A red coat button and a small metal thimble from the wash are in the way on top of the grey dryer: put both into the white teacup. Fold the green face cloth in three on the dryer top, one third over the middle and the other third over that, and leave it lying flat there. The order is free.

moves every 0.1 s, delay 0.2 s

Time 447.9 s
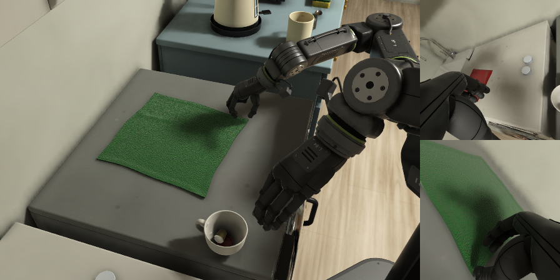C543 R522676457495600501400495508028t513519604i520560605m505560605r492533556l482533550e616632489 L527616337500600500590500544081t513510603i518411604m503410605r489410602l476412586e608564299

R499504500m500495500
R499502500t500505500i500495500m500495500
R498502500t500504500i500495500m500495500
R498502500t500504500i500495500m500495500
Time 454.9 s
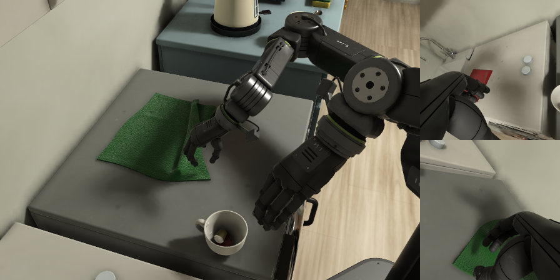C543 R495672409495600499401495489027t513519604i520559605m505560605r492534555l482533550e559627478 L527616337500600500590500544081t513510603i518411604m503410605r489410602l476412586e608564299

R501519499500504500500t500503500i500498500m500497500
R500511499t500505500i500496500m500495500
R499504500t500505500m500495500
R499502500t500505500i500496500m500495500
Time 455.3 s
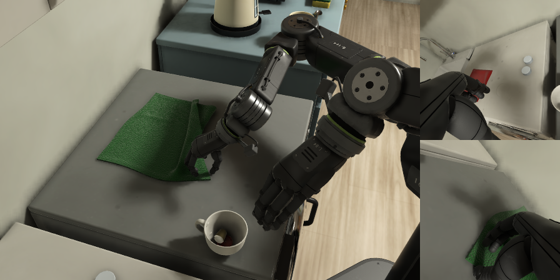C543 R495679409495600499400495494025t513521604i520558605m505559605r492534555l482533550e558628477 L527616337500600500590500544081t513510603i518411604m503410605r489410602l476412586e608564299

Rt500505500i500496500m500495500
R499502500i500496500m500495500
R498502500t500505500i500496500m500495500
Rt500506499i500496500m500495500
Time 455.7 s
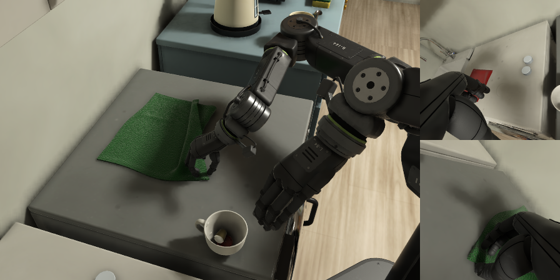C543 R495679409495600499400495494017t512524605i520554605m505553605r492534555l482533550e557628477 L527616337500600500590500544081t513510603i518411604m503410605r489410602l476412586e608564299

R498502500t500506499i500496500m500495500
Rt500506499i500496500m500495500
R499502500t500505500i500496500m500496500
R499502500i500496500m500496500
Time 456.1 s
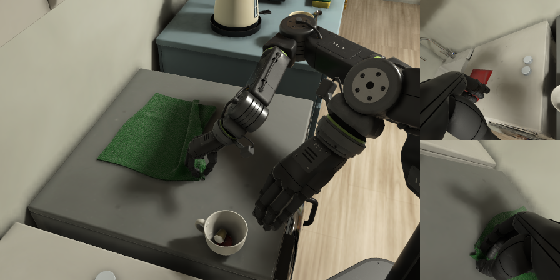C543 R493679409495600499400495494005t513530604i520548605m505547605r492534555l482533550e556628476 L527616337500600500590500544081t513510603i518411604m503410605r489410602l476412586e608564299

Rt500505500i500496500m500495500
Rt500506499i500495500
Rt500506500i500495500m500499500
Rt500503499i500494499m499500500
